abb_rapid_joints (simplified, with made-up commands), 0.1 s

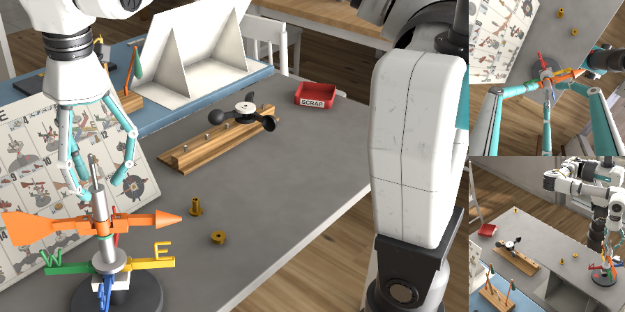R joints 111 -3 -88 99 107 -89 -67, 435 215 1006, 0 0 -100, -98 19 0, 43, tips 0 -28 200, 24 14 200, -24 14 199. Torso joints 298. Base. Camera -71 625 1462, 45 -70 -55, -84 -54 0
MoveAbsJ [111.3,-2.7,-88.0,99.1,106.9,-88.6,-67.4], v10, fine, tool0;
g_MoveTo 43.1;
Set_thumb [0.0,-28.2,199.7];
Set_index [24.0,13.8,199.6];
Set_middle [-24.2,14.0,199.5];
Set_torso [298.4];
Set_base [0.0,0.0,0.0];

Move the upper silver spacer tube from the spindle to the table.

MoveAbsJ [110.2,-2.6,-89.4,100.2,105.3,-87.2,-66.8], v150, fine, tool0;
g_MoveTo 43.3;
Set_thumb [0.0,-28.3,199.7];
Set_index [24.1,13.8,199.5];
Set_middle [-23.8,13.4,199.4];
Set_torso [296.9];
Set_base [0.0,-0.1,0.0];
